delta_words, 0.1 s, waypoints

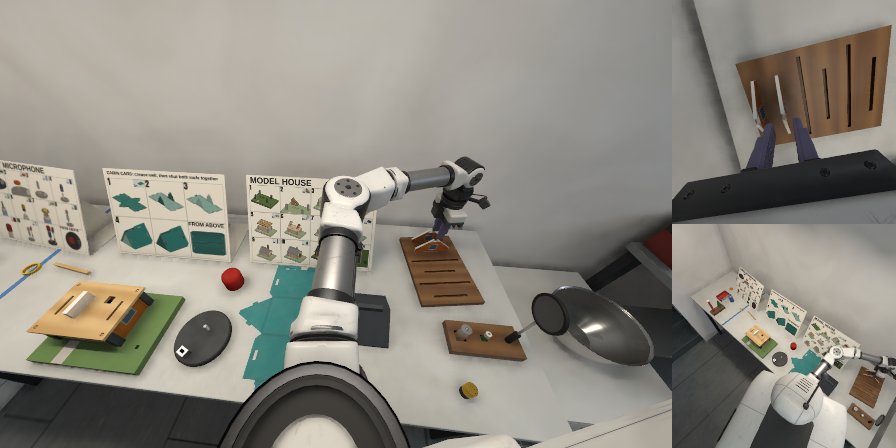R 338 535 510, 0 100 0, 6 0 -100, 25. Base. Camera 651, 0 70 71, 100 0 0

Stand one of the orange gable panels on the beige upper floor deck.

R right 3 down 20 B500501500
